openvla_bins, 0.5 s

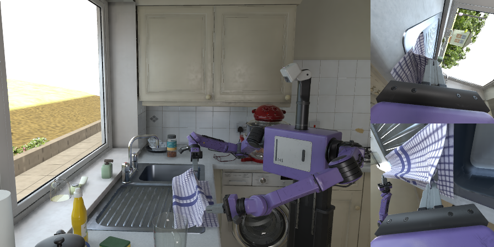R 60 271 1806, 2 84 -54, -3 54 84, 2. L 100 353 1265, -91 18 39, -22 -97 -7, 2. Camera 634, 0 -99 -15

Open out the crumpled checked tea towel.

83 95 121 128 146 118 0 75 92 121 126 117 118 0
